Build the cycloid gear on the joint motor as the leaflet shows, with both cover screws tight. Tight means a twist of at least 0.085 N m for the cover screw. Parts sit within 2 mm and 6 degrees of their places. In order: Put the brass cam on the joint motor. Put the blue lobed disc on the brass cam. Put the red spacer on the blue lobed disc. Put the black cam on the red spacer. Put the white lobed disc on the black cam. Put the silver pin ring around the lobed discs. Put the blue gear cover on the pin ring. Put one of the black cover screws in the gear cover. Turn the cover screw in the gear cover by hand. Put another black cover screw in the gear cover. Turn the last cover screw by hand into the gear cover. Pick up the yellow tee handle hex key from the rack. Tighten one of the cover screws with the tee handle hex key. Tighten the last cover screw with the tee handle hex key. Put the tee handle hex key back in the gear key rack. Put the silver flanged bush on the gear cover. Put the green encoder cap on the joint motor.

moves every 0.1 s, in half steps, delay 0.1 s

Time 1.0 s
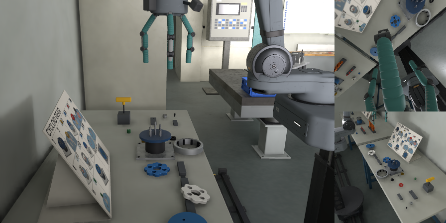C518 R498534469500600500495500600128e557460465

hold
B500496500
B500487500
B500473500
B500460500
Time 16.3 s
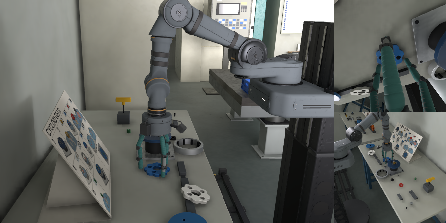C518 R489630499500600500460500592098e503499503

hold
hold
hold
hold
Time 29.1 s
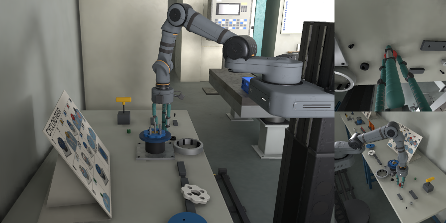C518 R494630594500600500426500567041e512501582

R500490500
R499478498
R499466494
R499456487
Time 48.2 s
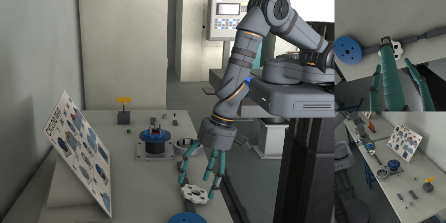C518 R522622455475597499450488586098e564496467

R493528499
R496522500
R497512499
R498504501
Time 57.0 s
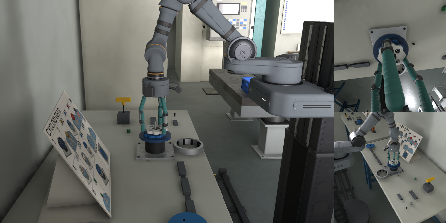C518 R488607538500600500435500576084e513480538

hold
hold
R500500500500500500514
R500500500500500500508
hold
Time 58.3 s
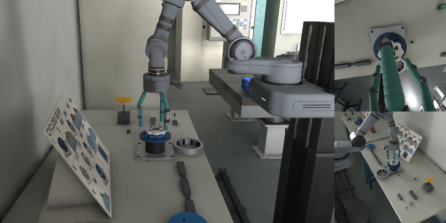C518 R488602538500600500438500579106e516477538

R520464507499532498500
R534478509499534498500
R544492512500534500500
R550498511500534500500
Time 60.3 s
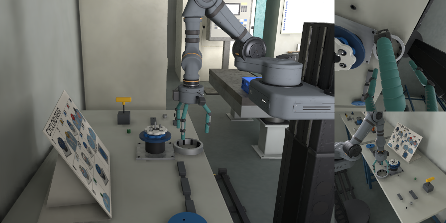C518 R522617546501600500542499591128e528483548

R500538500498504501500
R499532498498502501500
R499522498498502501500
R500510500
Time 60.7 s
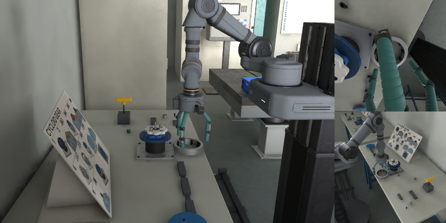C518 R522625546500600500545500589128e530492548

hold
R498498501500500500500
hold
hold
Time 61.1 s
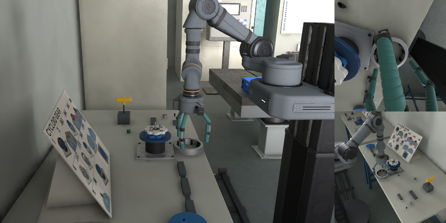C518 R522626546500600500545500589128e530493549

R498502501
R497504499
R496504500
R496504500
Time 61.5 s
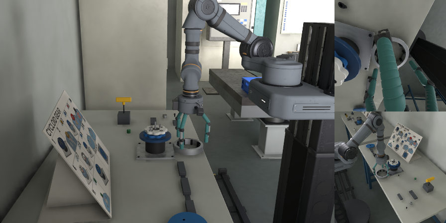C518 R521626546500600500545500589128e530494549

hold
hold
hold
R501502497
R501504497
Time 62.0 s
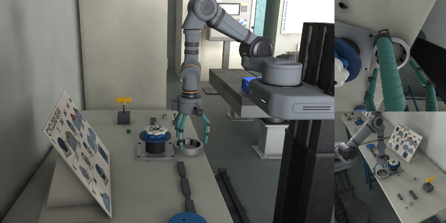C518 R521626546500600500545500589128e529494549

R500508500
R499510503
R500512500
R499512498
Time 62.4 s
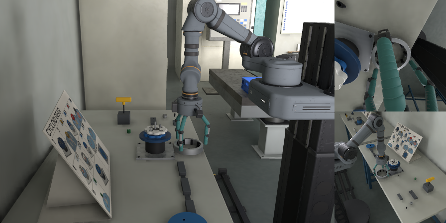C518 R521628546500600500545500589128e529496549

R499512498
R500508500
hold
hold
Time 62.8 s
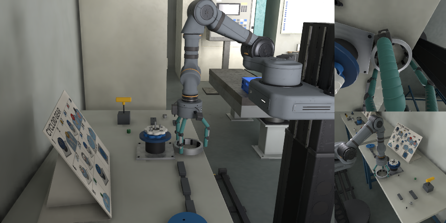C518 R521630546500600500545500589128e529498548

hold
R500500500500500500487
hold
hold
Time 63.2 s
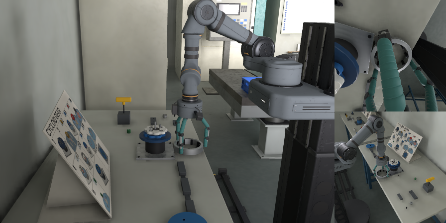C518 R521630546500600500545500589122e529498548

hold
hold
R499502498500500500492
hold
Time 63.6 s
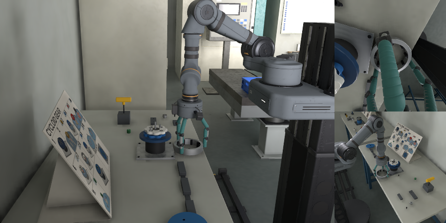C518 R521630546500600500545500589120e529498548

hold
R500490500
R500478500
R502462499500500500504
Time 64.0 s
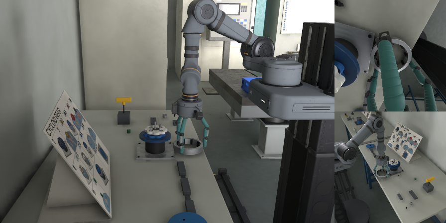C518 R521629546500600500545500589119e529497548

R502450499
R500438500
R501434502
R500440500
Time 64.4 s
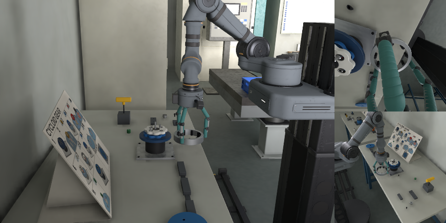C518 R521618546500600499545501589119e530487549

R502448499
R501452497e516458497
R497446499
R492436506e564462518
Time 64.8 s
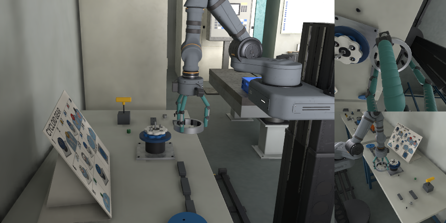C518 R521608545500600499545501589119e532476549

R470436502500504500500
R447448494500508500500e530488515
R432462488500508500500
R434472487500506500500
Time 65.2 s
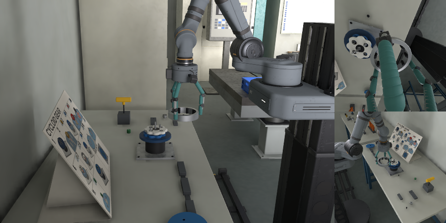C518 R513594545501600500549500587119e542470552

R435484486499506503500
R435496484499506503500
R435500484501506502500
R434500482501504502500
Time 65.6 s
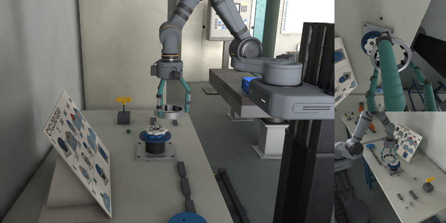C518 R501592542501600499552500585119e536472550

R442502486501504502500
R454508489
R473520494499502503500
R490532496
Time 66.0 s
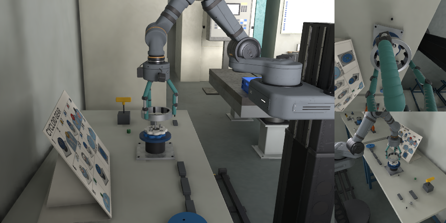C518 R488593539501600500555500584119e528476547

R500536500
R503534501
R503526501
R503520501
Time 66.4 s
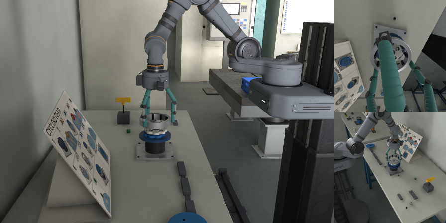C518 R487600539500600499555500584119e523481546

R502510499
hold
R500498500
hold
hold
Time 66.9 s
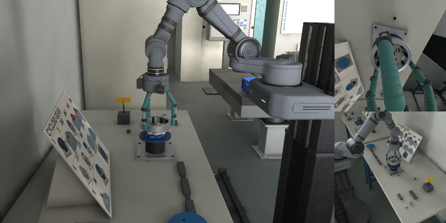C518 R488604539500600499555500584119e522482546

hold
R499500498
R498502496
R498504496
R499504498
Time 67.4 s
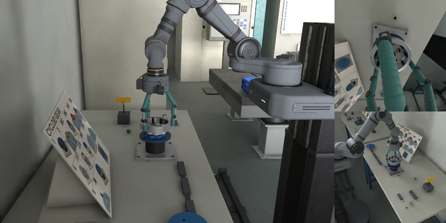C518 R487604539500600499555500584119e521483546

R500502500
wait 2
R501498502
R501500502
R501502502
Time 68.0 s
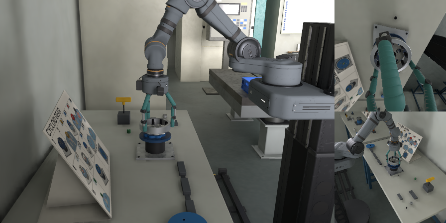C518 R487605539500600499555501584119e521483546

R501502502
R502504499
R502506499
R502506499
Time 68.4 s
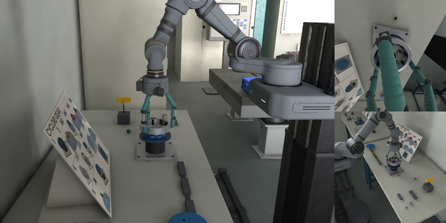C518 R487606539500600499555501584119e520484546

R500506500
R500506500
R500504500
hold
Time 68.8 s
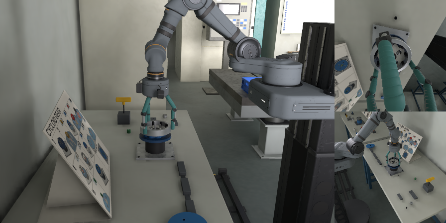C518 R487608539500600499555500584119e519485546

hold
hold
R500500500
hold
R500504500
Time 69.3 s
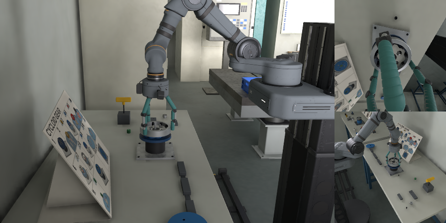C518 R487609539500600499555500584119e519485546

R500506500
R500508500
R500506500
R500504500
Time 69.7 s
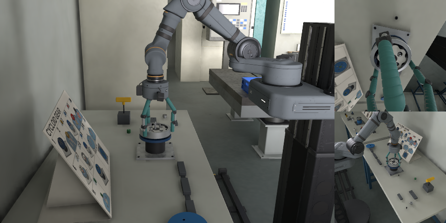C518 R487610539500600499555500584119e518487545

R502502499
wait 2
R500498500
hold
R500500500500500500514
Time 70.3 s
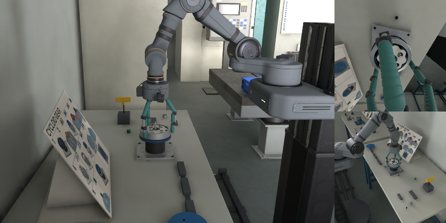C518 R487611539500600499555501584119e518487545

hold
hold
hold
hold
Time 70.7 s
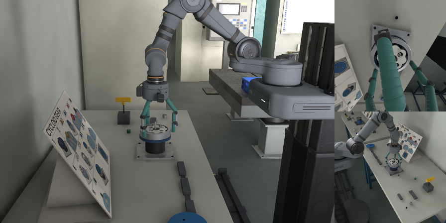C518 R487611539500600499555501584128e518487545

hold
R500494500
R500484500
R500472500
R502464499
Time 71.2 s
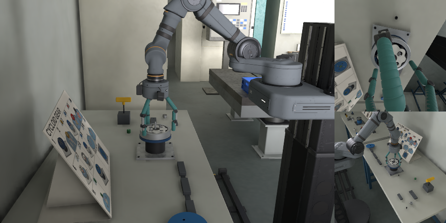C518 R487609539500600499555501584128e518486545

R502452499
R503442497502502499492
R506446478502504499500
R512458456500508500500
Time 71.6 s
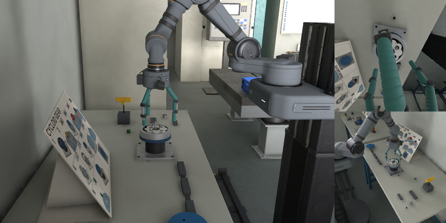C518 R488598538500600500556500583125e524480546

R513468438500510500500
R514478431501512497500
R515492422501512497500
R515502413502512499500
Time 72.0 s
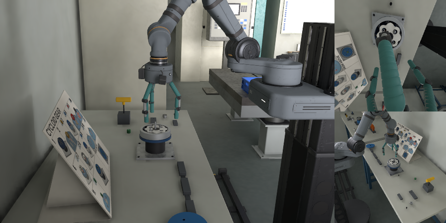C518 R491592525500600500562500578120e528475539

R516510411504510500500
R514514411504510500500e496516439
R513516412502512499500
R514516416502512499500
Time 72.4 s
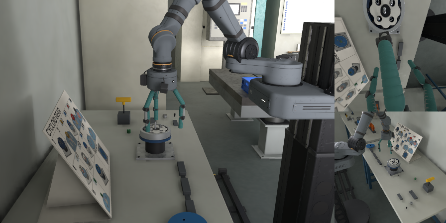C518 R494594506500600503569497573120e528477526

R513514414502510499500
R515512413503510501500
R518512414503512501500
R518512414503512501500
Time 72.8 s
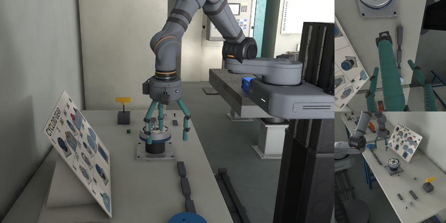C518 R497597487501600505575496566120e527480512

R516512415503512501500
R513512412503510501500
R514512411502510499500
R514512411503512501500
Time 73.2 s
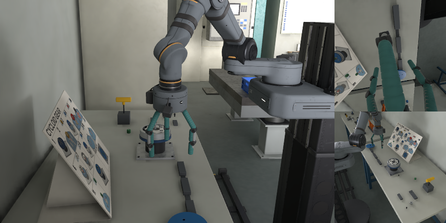C518 R501600469501600508580494559120e528485497

R518512414501512502500
R520512413501510502500
R518514414503510501500
R513514414503510501500
